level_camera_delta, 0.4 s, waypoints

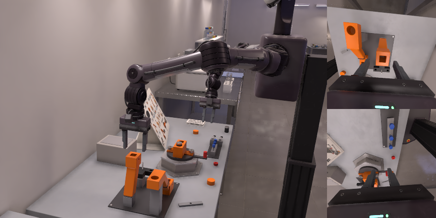R 258 526 1556, -14 88 -45, 96 1 -28, 34. L -94 488 1092, -1 100 0, -96 -1 28, 68. Base. Camera 1525, 1 29 96, 100 -4 0

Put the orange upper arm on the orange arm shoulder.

R569518561488500503497 L500499500500500500501 B500500500
